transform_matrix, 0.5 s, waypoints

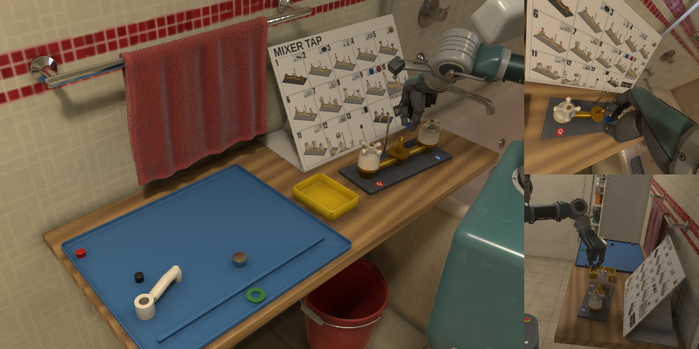R 360 -511 149, 0 0 -100, 65 -76 -1, 9, tips 15 33 124, 25 57 126, 6 58 126, -10 43 56, -22 42 51. Base. Camera 49 486 698, 48 -67 -57, -81 -58 1
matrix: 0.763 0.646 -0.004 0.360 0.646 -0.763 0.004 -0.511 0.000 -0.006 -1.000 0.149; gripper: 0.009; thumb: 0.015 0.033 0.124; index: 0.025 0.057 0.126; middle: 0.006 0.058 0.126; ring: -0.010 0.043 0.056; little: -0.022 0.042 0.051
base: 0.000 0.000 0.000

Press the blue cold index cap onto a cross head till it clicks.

matrix: 0.870 0.494 0.002 0.355 0.494 -0.870 0.001 -0.596 0.003 0.000 -1.000 0.147; gripper: 0.000; thumb: 0.017 0.046 0.120; index: 0.023 0.049 0.123; middle: 0.006 0.054 0.124; little: -0.021 0.042 0.051
